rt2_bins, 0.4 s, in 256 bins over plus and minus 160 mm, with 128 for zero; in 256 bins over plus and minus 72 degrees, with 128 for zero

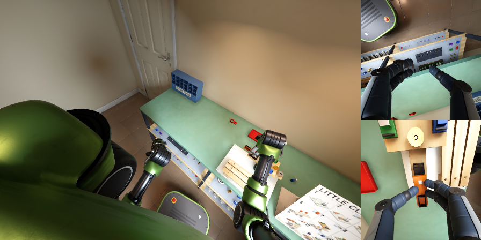R 577 -225 950, -4 2 -100, -96 29 4, 10, tips 0 -13 142, 12 14 145, -12 14 145. L 332 280 921, 25 6 -97, 55 81 19, 32, tips 0 26 145, 12 -24 146, -12 -24 146. Base. Camera 98 35 1655, 54 28 -79, 46 -89 0

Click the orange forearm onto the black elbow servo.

0 128 128 128 128 128 128 183 128 93 145 128 158 140 128 158 140 128 128 128 128 128 128 190 128 128 128 128 128 128 128 128 128 128 128 128
